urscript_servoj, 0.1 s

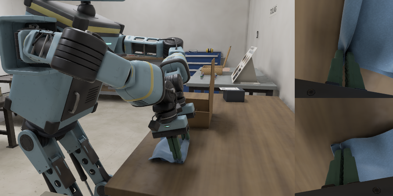R joints 112 37 -115 108 64 -62 -10, 500 -170 21, 26 0 -97, -97 0 -26, 2. L joints 110 8 -112 91 -110 67 1, 500 -7 20, 26 0 -97, -97 0 -26, 6. Torso joints 436. Base. Camera 635 -877 378, -31 92 -23, 95 31 -1
servoj([1.9512, 0.6425, -2.0011, 1.8816, 1.1205, -1.0903, -0.1714]) # right
rq_move(249) # right
servoj([1.9182, 0.1431, -1.9525, 1.5863, -1.9267, 1.1715, 0.0106]) # left
rq_move(241) # left
set_torso([0.436])
set_base([0.000, 0.000, 0.0000])

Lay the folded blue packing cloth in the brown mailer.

servoj([1.9488, 0.6480, -2.0028, 1.8924, 1.1118, -1.0919, -0.1632]) # right
rq_move(245) # right
servoj([1.9182, 0.1449, -1.9526, 1.5965, -1.9290, 1.1742, 0.0181]) # left
rq_move(248) # left
